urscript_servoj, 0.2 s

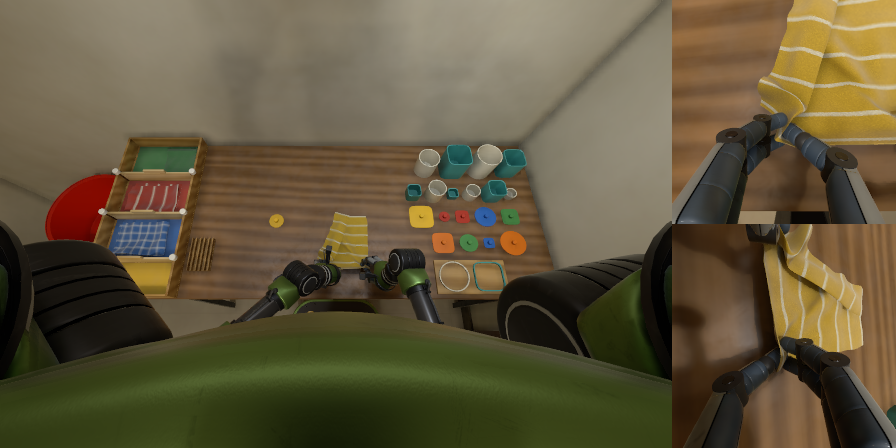R joints -11 -29 104 19 -86 -4, 289 -105 40, 44 37 -82, 88 -1 48, 0, tips 0 -5 146, 12 4 148, -12 4 147. L joints -45 -27 103 24 -42 103, 290 35 40, 40 5 -91, -15 -98 -12, 0, tips 0 7 146, 12 -5 148, -12 -3 147. Torso joints 784. Base. Head 0 69. Camera 86 0 964, 36 0 -93, 0 -100 0
servoj([-0.1894, -0.4988, 1.8146, 0.3306, -1.4981, -0.0766]) # right
rq_move(255) # right
set_thumb([0.000, -0.005, 0.146]) # right
set_index([0.012, 0.004, 0.148]) # right
set_middle([-0.012, 0.004, 0.147]) # right
servoj([-0.7784, -0.4769, 1.7918, 0.4177, -0.7328, 1.7961]) # left
rq_move(255) # left
set_thumb([0.000, 0.007, 0.146]) # left
set_index([0.012, -0.005, 0.148]) # left
set_middle([-0.012, -0.003, 0.147]) # left
set_torso([0.784])
set_base([0.000, 0.000, 0.0000])
set_head([0.0001, 1.2004])

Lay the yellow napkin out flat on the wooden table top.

servoj([-0.1788, -0.5268, 1.8113, 0.3358, -1.5027, -0.0875]) # right
set_thumb([0.000, 0.008, 0.140]) # right
set_index([0.012, -0.007, 0.142]) # right
set_middle([-0.012, -0.006, 0.142]) # right
servoj([-0.8847, -0.4931, 1.7893, 0.3239, -0.6882, 1.9592]) # left
set_thumb([0.000, -0.007, 0.140]) # left
set_index([0.012, 0.007, 0.142]) # left
set_middle([-0.012, 0.006, 0.142]) # left
set_head([0.0002, 1.1989])
